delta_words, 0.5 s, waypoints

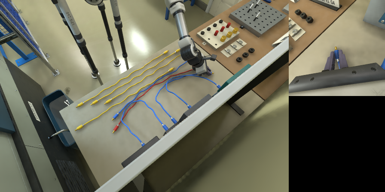R 371 751 509, 71 71 -3, -4 0 -100, 14. Base. Camera 769, -1 90 43, 100 1 0

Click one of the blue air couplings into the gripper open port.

R left 18 up 144 near 45 cw 31 close 13 B500500500
